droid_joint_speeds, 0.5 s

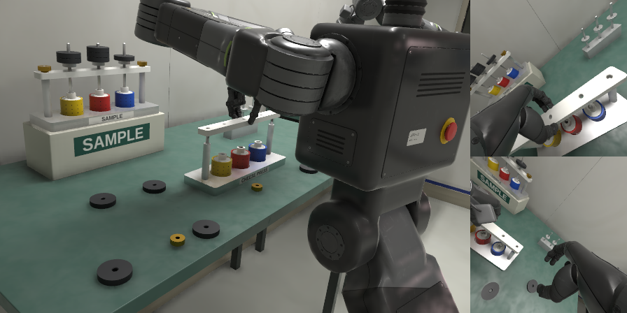R joints 103 73 -73 126 87 -80 36, 393 -256 1132, 1 -1 -100, 94 33 0, 48, tips 15 15 125, 24 78 126, 6 79 125, -10 40 66, -22 40 59. L joints 102 13 -97 115 65 -100 116, 401 -6 1010, -1 3 -100, -96 -26 0, 28, tips 15 -24 124, 23 -67 126, 6 -67 125, -10 -43 56, -22 -42 51. Torso joints 313. Base. Camera -389 634 1272, 74 -58 -35, -59 -80 9

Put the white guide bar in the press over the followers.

[0.00, 0.00, 0.00, 0.00, 0.00, 0.00, 0.00, 0.49, 0.000, 0.000, 0.000, 0.000, 0.000, 0.000, 0.000, 0.000, 0.000, 0.000, 0.000, 0.000, 0.000, 0.000, 0.000, -0.03, -0.01, -0.03, 0.00, -0.04, 0.01, 0.02, 0.86, 0.000, 0.000, 0.000, 0.000, 0.000, 0.000, 0.000, 0.000, 0.000, 0.000, 0.000, 0.000, 0.000, 0.000, 0.000, 0.000, 0.000, 0.000, 0.000]
